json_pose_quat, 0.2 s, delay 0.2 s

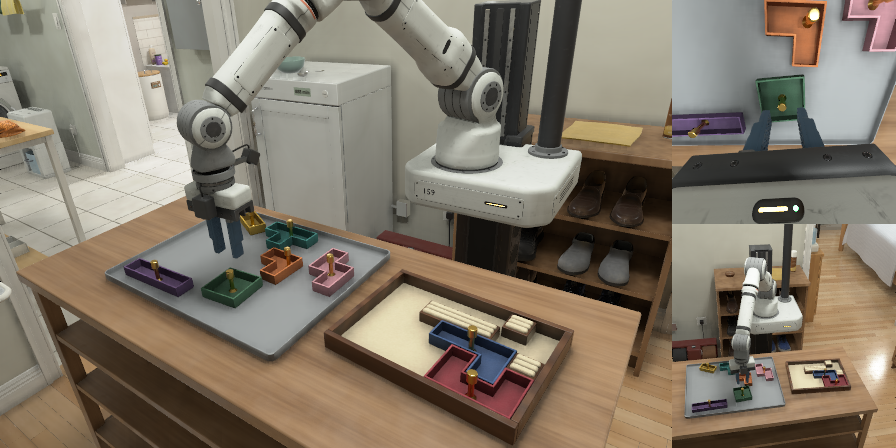R 637 -210 958, -1 0 -100, -7 100 0, 32. Base. Camera 1131 409 1378, -71 -54 -45, -58 81 -6
{"arm": {"position": [0.637, -0.210, 0.958], "rotation": [0.003, 0.037, -0.999, -0.002], "gripper": 0.032}, "base": [0.000, 0.000, 0.000]}

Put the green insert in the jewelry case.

{"arm": {"position": [0.637, -0.212, 0.938], "rotation": [-0.001, 0.037, -0.999, 0.000]}}
